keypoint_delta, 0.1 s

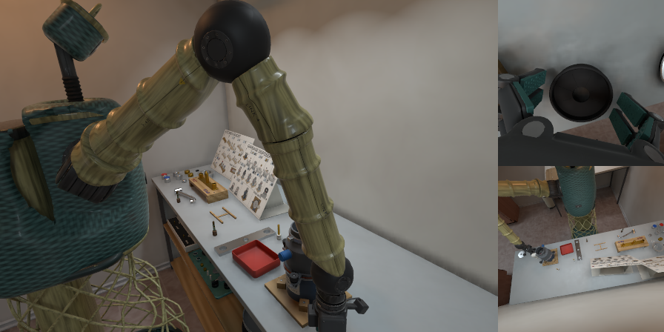R 144 643 496, 0 100 0, -14 0 -99, 112. Base. Camera 667, -2 32 95, 100 7 0

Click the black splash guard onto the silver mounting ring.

R498509499499500500501500499 B500500500
